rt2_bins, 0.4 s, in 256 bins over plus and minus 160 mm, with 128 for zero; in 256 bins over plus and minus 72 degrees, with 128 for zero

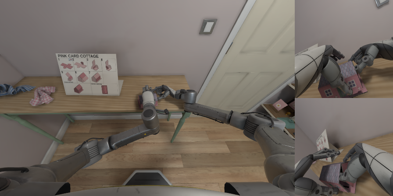R 627 -49 71, -25 91 -34, 95 29 8, 27, tips 14 22 134, 16 83 136, 7 47 80, -11 44 71. L 609 -29 78, 65 -12 -75, -75 -25 -61, 104, tips 9 12 132, 24 -108 136, 7 -113 135, -11 -114 131. Base. Head 0 49. Camera 133 -2 607, 66 0 -75, 0 -100 0

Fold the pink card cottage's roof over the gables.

0 128 128 128 128 128 128 189 128 127 128 128 128 127 128 128 128 128 128 128 132 128 127 128 128 128 33 128 127 128 128 128 128 128 128 128 128 128 128 128 128 128 128 128
